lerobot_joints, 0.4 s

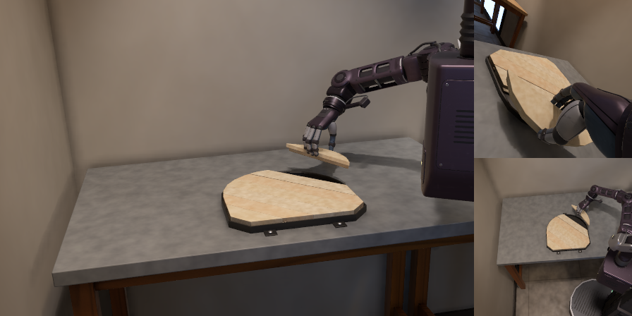R joints 90 84 -107 75 140 -68 -84, 405 -428 83, -2 14 -99, 50 86 11, 47, tips 13 10 105, 18 70 105, 4 70 105, -11 71 102, -23 66 92. Torso joints 659. Base. Camera 78 899 527, 38 -87 -32, -92 -39 -5
{"j1.pos": 89.8, "j2.pos": 84.2, "j3.pos": -106.9, "j4.pos": 74.8, "j5.pos": 140.4, "j6.pos": -68.0, "j7.pos": -84.3, "grip.pos": 58, "thumb_x.pos": 12.5, "thumb_y.pos": 10.2, "thumb_z.pos": 104.6, "index_x.pos": 17.5, "index_y.pos": 69.6, "index_z.pos": 105.4, "middle_x.pos": 3.6, "middle_y.pos": 70.1, "middle_z.pos": 105.4, "ring_x.pos": -10.6, "ring_y.pos": 70.6, "ring_z.pos": 102.1, "little_x.pos": -23.2, "little_y.pos": 65.9, "little_z.pos": 91.9, "t1.pos": 659.1, "forward.pos": 0.0, "left.pos": 0.0, "turn_left.pos": 0.0}

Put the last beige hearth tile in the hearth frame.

{"j1.pos": 87.6, "j2.pos": 76.5, "j3.pos": -105.7, "j4.pos": 68.9, "j5.pos": 142.6, "j6.pos": -75.7, "j7.pos": -93.9, "grip.pos": 40, "thumb_x.pos": 15.3, "thumb_y.pos": 48.3, "thumb_z.pos": 92.5, "index_x.pos": 17.4, "index_y.pos": 47.9, "index_z.pos": 101.4, "middle_x.pos": 3.3, "middle_y.pos": 58.0, "middle_z.pos": 103.2, "ring_x.pos": -9.9, "ring_y.pos": 65.1, "ring_z.pos": 101.7, "little_x.pos": -23.1, "little_y.pos": 65.8, "little_z.pos": 91.9, "t1.pos": 659.2, "forward.pos": 0.2, "left.pos": 0.1, "turn_left.pos": 0.0}
